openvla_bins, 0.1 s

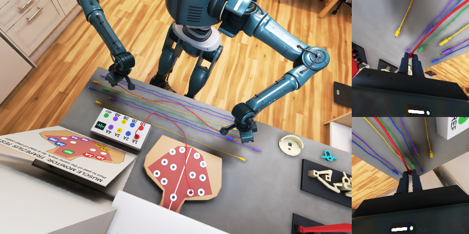R -300 -167 866, -49 24 84, -55 66 -51, 11. L 316 97 798, 36 53 77, 2 -83 56, 11. Base. Camera 1632, 6 -39 -92

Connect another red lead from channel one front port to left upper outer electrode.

133 133 123 118 138 130 0 121 134 123 125 115 127 0 128 128 128
